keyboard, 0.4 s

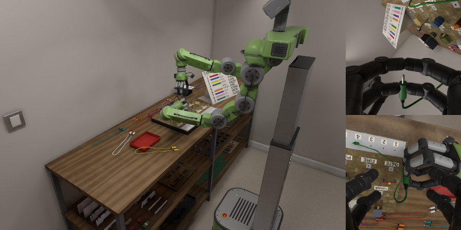R 60 636 1523, 3 98 -18, -41 -16 -90, 70, tips 19 -43 147, 18 43 147, -18 43 146, -18 -43 146. L 65 707 1513, 40 16 90, -74 63 21, 0, tips 18 6 130, 18 -4 130, -18 -11 128, -18 11 128. Base. Camera 921, 0 47 89, 100 0 0

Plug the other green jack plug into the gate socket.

R> d1 f2 s2 k1 l1
